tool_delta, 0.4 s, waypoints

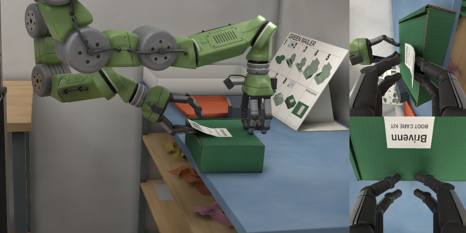R 239 440 1506, 4 100 1, -18 0 98, 25, tips 18 -20 147, 18 21 147, -18 20 147, -18 -21 147. L 73 423 1483, 90 40 14, -40 91 -6, 24, tips 19 20 147, 18 -20 146, -18 -20 146, -18 20 147. Base. Camera 531, 1 27 96, 100 -5 0

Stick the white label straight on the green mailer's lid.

R502499510500500500511t499496501i500507503m500500500r500500500 L500500501500500500487t500491500i500507501m500507501r500493500 B500500500
